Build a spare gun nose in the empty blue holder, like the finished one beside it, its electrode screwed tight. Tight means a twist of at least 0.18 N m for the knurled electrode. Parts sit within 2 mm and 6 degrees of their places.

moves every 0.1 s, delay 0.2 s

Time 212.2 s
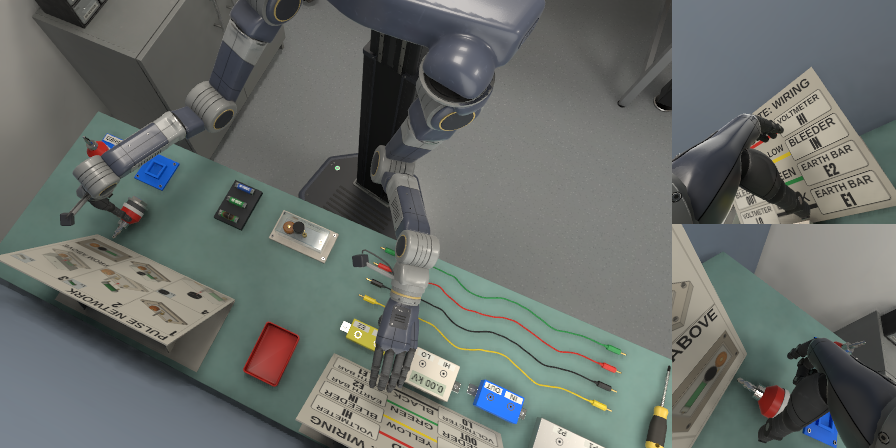C570 R352774359513599489413517547071t515488623i515606623m506544574r490540566l479539560e422736410 L517747268487587452522550584096t515512623i521394624m504394625r487393622l472396602e529755380

hold
hold
hold
hold
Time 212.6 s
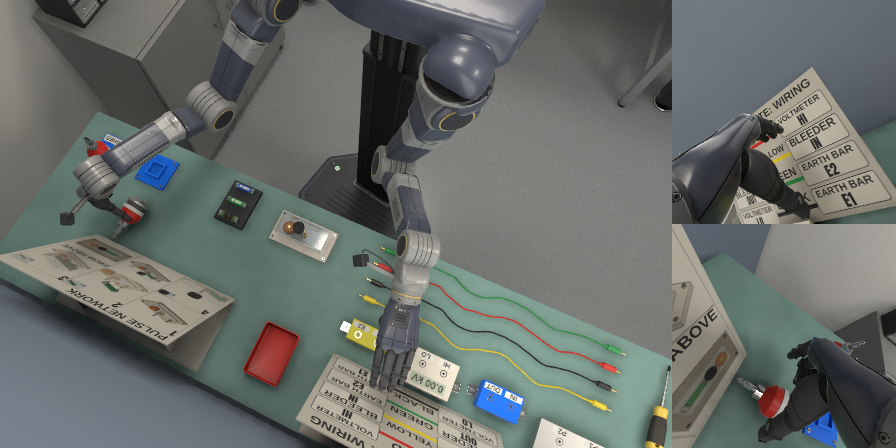C570 R352773360513599488413517547071t515488623i515606623m506544574r490540566l479539560e422736410 L518747268487587452522550584096t515512623i521394624m504394625r487393622l472396602e529755380

hold
R502506499t500504501i500496501
R502513497t500515502i500484502
R503516496500501499500t500517502i500483502
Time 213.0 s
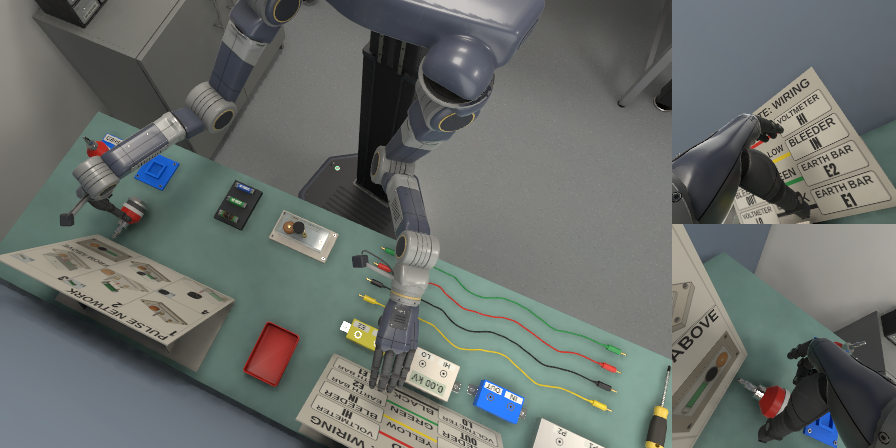C570 R352774359513599488413517547070t515489623i515605624m506544574r490540566l479539560e422736410 L518747268487587452522550584096t515512623i521394624m504394625r487393622l472396602e529755380

R502516495t500514500i500486500
R502516495t500510500i500489500
R502515496t500510500i500490500
R503514498t500505500i500495500
